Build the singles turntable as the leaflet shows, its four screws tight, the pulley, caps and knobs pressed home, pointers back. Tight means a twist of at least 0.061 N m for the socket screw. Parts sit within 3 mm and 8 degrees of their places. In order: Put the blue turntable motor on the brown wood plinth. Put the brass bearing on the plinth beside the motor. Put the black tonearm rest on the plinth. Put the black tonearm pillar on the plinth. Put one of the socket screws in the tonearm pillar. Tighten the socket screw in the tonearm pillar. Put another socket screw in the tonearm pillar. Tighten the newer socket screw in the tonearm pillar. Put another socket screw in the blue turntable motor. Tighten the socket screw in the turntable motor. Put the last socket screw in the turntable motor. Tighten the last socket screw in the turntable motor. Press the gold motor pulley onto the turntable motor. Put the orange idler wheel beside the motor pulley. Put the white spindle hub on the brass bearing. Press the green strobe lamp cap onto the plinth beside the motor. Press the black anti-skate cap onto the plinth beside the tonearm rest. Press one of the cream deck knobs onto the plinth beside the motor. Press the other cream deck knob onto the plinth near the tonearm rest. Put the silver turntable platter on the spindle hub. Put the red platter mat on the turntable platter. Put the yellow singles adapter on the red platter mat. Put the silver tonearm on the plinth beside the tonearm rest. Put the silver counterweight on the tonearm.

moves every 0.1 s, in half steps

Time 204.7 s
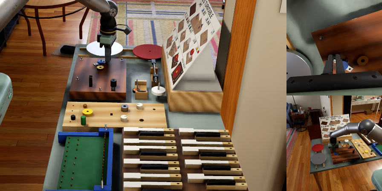C531 R471716679500600500482500402007e409613631

R500498500500504500500
hold
hold
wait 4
R499498504500450500514
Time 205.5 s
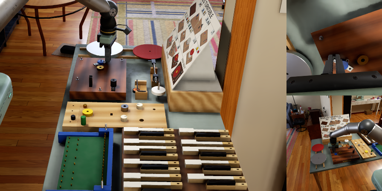C531 R471716679500600500482500402007e409613631

R499498507500402500505
R499498507500384500500
R497500506500382500500
R496500504500384500500e518498484
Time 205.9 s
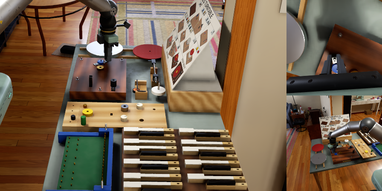C531 R471716680500600500550500413012e414612627

R493500504500384500500
R493500504499384501500
R496500501499392501500
R496502501500432500500
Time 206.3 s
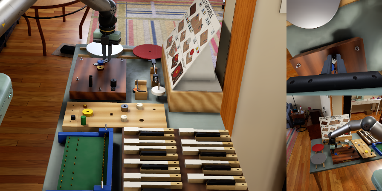C531 R470716681500600499600500492012e418612623

hold
hold
hold
R500500500500500500500
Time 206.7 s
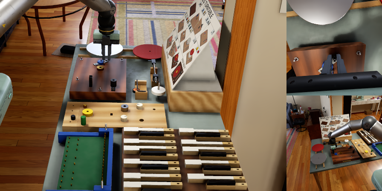C531 R469716682500600499600500503012e419612622

R501500499500508500488
R503500497500550500500
R506500497500594500500
R504500496500614500500
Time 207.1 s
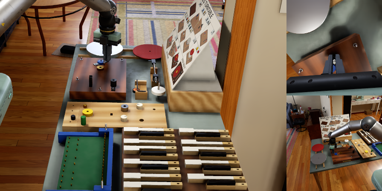C531 R470716681500600500590500457007e417612624

R506500494500618500500
R504500493500618500500
R501500493499616501500e473506524
R500500492499616501500
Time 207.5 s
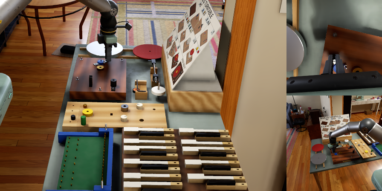C531 R471716680499600500523500403007e412613628

R500500492500608500500
R500500494500568500500
hold
hold
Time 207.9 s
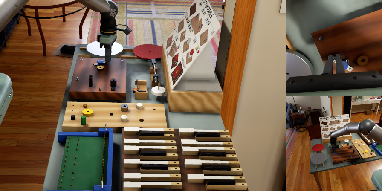C531 R471716679499600501482501402007e409613631

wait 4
R500502497
hold
hold
R499502501499452499514
R499502504499402499506
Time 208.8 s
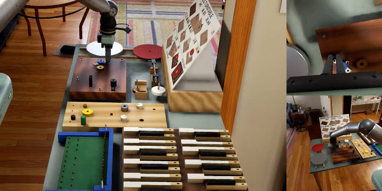C531 R471716679500600500507500400021e410613630

R497502506499384501500
R499500507500384500500
R496498507500382500500
R493498504500382500500e518498484
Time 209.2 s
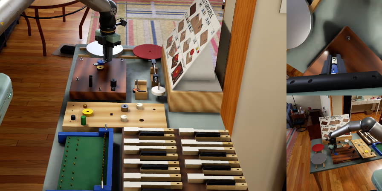C531 R470716681500600500582500443013e415612625

R494500503500384500500e517496483
R493500501500392500500
R496500501500434500500
R499500501500478500500
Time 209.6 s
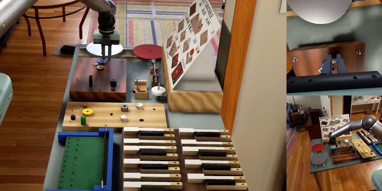C531 R469716681500600500600500503013e419611622

hold
hold
R503502500500550500487
R506502500500598500500
